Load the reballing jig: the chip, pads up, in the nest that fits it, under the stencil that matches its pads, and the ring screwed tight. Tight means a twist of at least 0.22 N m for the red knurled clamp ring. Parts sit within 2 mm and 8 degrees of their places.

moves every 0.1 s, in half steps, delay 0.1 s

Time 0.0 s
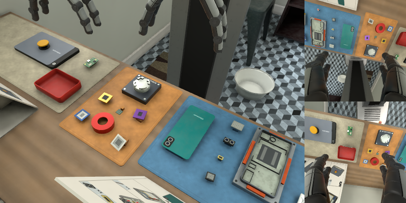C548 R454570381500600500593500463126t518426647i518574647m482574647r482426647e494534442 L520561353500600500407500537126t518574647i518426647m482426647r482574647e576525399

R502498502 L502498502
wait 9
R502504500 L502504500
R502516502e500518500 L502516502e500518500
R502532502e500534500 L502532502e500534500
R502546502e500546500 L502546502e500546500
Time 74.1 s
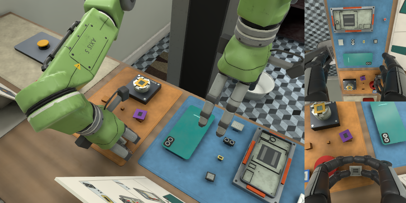C548 R489619332532588536572502431000t518491630i518504631m482521631r482481631e484552385 L544587332500600500440500420126t518574647i518426647m482426647r482574647e580551395

R500490500
R498490500
R498490502
hold
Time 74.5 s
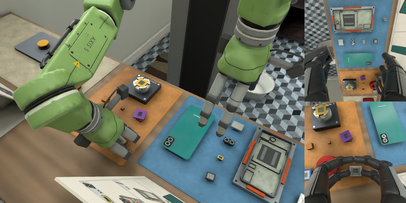C548 R489618331532588536572502431000t518491630i518504630m482521631r482481631e484551384 L544587332500600500440500420126t518574647i518426647m482426647r482574647e580551395

R500494502
hold
hold
hold
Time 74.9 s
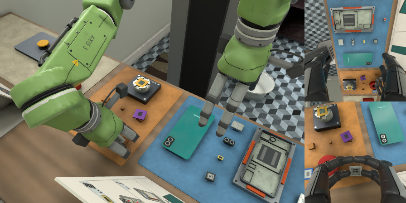C548 R488616331532588536572502431000t518491630i518504630m482521631r482481631e484551384 L544587332500600500440500420126t518574647i518426647m482426647r482574647e580551395

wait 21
R502492502
R501486504
R501482506
R502480511498500502500
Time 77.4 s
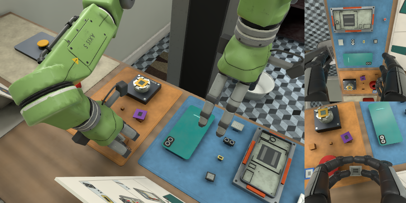C548 R489615331532588536572502431000t518491630i518504630m482521631r482481631e484551384 L544587332500600500440500420126t518574647i518426647m482426647r482574647e580551395

R507476517493500503500
R512474528491498505500
R511480534491496505500
R510488538491496505500
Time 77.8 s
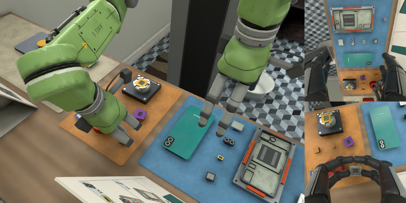C548 R490611334530590532573500431000t518491630i518504630m482521631r482481631e486553390 L544587332500600500440500420126t518574647i518426647m482426647r482574647e580551395

R508494540493496507500
R508498540493496507500
R508500540491494509500
R510500540491494509500
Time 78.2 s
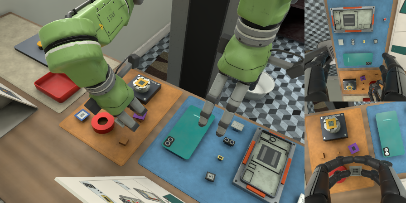C548 R492609342524594526575499434000t518491630i518504630m482521631r482481631e489556401 L544587332500600500440500420126t518574647i518426647m482426647r482574647e580551395

R510500540491494507500
R508502540491496507500
R508502540491496509500
R508502540493494509500
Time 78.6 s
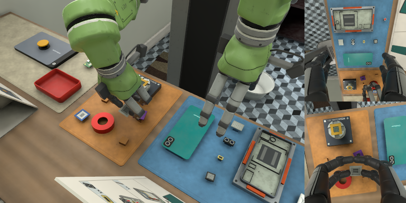C548 R493610350518597519577499436000t518491630i518504630m482521631r482481631e492561413 L545587332500600500440500420126t518574647i518426647m482426647r482574647e580551395

R510500540493494507500
R510502540491496507500
R508502540491496509500
R508502540491494509500
